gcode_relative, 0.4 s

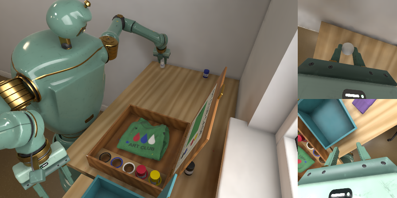R 446 -345 163, 23 -5 -97, -22 -97 0, 55. L 230 665 47, -8 38 -92, 98 21 0, 33. Base. Camera 778 -419 672, -40 67 -63, 85 53 1

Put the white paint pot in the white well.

T1 G91 G1 X-0.2 Y0.3 Z0.2
T2 G91 G1 X3.6 Y-6.5 Z36.4 A-0.3 B-0.2 C-1.9 S0.0
